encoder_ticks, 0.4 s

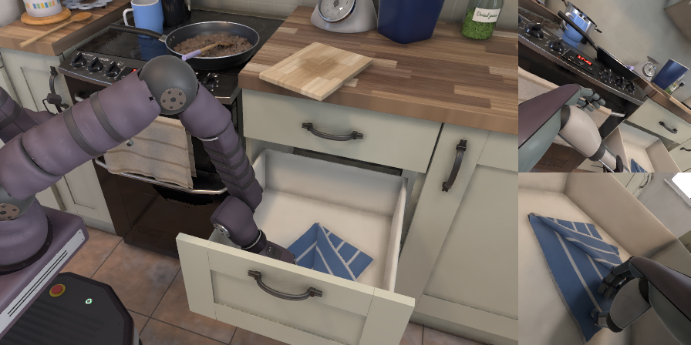R joints 43 43 -13 104 56 -27 -28, 328 -636 488, 0 0 -100, 12 -99 0, 30, tips 15 19 140, 21 64 140, 4 64 140, -12 65 136, -28 68 121. L joints -84 46 -23 135 30 -54 74, 414 -235 823, 25 -91 -33, -96 -27 -1, 114, tips 15 24 137, 21 -109 141, 4 -109 140, -13 -110 136, -28 -111 118. Torso joints 329. Camera -300 -817 1391, 72 26 -64, 34 -94 0
2533,2540,1905,3234,2680,1745,1725,30,15,19,140,21,64,140,4,64,140,-12,65,136,-28,68,121,1094,2575,1787,3580,2395,1437,2894,114,15,24,137,21,-109,141,4,-109,140,-13,-110,136,-28,-111,118,329

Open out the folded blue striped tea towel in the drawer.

2534,2543,1906,3233,2677,1743,1727,20,15,24,139,21,60,140,4,59,140,-12,60,136,-28,61,121,1093,2575,1787,3579,2396,1438,2893,114,15,24,137,21,-109,141,4,-109,140,-13,-110,136,-28,-111,118,329
